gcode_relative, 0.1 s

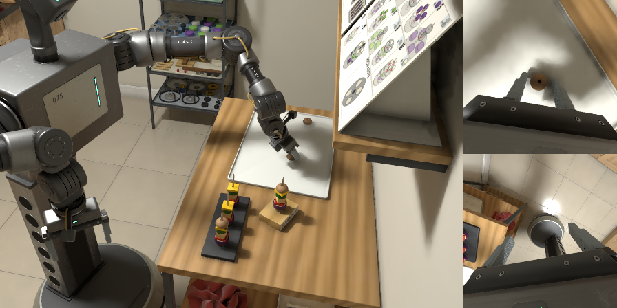R 402 -310 224, 0 0 -100, -57 -82 0, 110. L 618 489 33, 26 48 -84, 87 -49 0, 50. Base. Camera 1005 -741 1053, -35 69 -63, 88 48 3

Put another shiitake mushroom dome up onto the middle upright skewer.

T2 G91 G1 X0.4 Y-0.5 Z-1.1
